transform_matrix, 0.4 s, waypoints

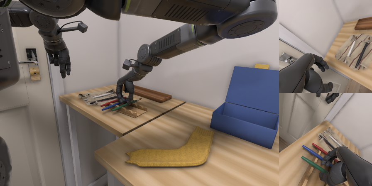R 377 -372 41, 0 0 -100, 78 63 0, 21, tips 15 30 125, 24 64 125, 6 67 125, -9 40 64, -21 39 58. L 427 -133 152, 1 0 -100, -100 -5 -1, 38, tips 15 -20 125, 24 -73 126, 7 -73 125, -10 -40 66, -22 -39 60. Base. Camera -242 -285 273, 93 -22 -30, -22 -97 3
right matrix: -0.627 0.779 0.002 0.377 0.779 0.627 -0.002 -0.372 -0.003 0.001 -1.000 0.041; gripper: 0.021; thumb: 0.015 0.030 0.125; index: 0.024 0.064 0.125; middle: 0.006 0.067 0.125; ring: -0.009 0.040 0.064; little: -0.021 0.039 0.058
left matrix: 0.046 -0.999 0.006 0.427 -0.999 -0.046 0.004 -0.133 -0.004 -0.006 -1.000 0.152; gripper: 0.038; thumb: 0.015 -0.020 0.125; index: 0.024 -0.073 0.126; middle: 0.007 -0.073 0.125; ring: -0.010 -0.040 0.066; little: -0.022 -0.039 0.060
base: 0.000 0.000 0.000

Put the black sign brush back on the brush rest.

right matrix: -0.546 0.838 0.001 0.437 0.838 0.546 0.000 -0.334 0.000 0.001 -1.000 0.061; gripper: 0.020; thumb: 0.015 0.029 0.124; middle: 0.006 0.064 0.125; ring: -0.009 0.040 0.065; little: -0.021 0.039 0.059
left matrix: 0.045 -0.999 0.004 0.427 -0.999 -0.045 0.008 -0.133 -0.008 -0.005 -1.000 0.152; gripper: 0.039; thumb: 0.015 -0.020 0.124; index: 0.024 -0.074 0.125; middle: 0.006 -0.073 0.125; ring: -0.010 -0.040 0.065; little: -0.021 -0.039 0.059
